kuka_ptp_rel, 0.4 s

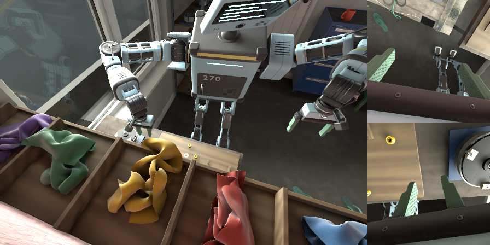R joints 129 64 -119 112 -86 76 47, 442 -347 961, 0 0 -100, -2 -100 0, 42. L joints -10 127 36 110 120 -80 38, 432 340 1122, 0 0 -100, 0 -100 0, 110. Torso joints 459. Base. Camera 940 -54 1685, -63 -12 -76, -18 98 -1

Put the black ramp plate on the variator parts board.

R: PTP_REL {A1 -0.31, A2 10.10, A3 1.07, A4 -6.05, A5 -1.33, A6 3.03, A7 -15.07}
